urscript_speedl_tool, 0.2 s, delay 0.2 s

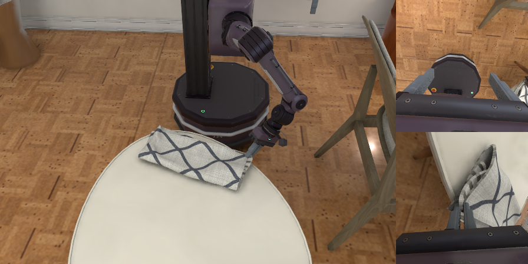R 166 1106 948, -56 79 -25, -72 -61 -32, 6. L 444 724 1433, 0 100 0, -11 0 -99, 110. Camera 1489, -2 71 70, 100 3 0

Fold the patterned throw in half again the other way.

speedl(in_tool([0.002, 0.001, 0.000, 0.00, 0.00, 0.00]), a=5) # right
rq_move(239) # right
speedl(in_tool([0.000, 0.000, 0.000, 0.00, 0.00, 0.00]), a=5) # left
rq_move(0) # left
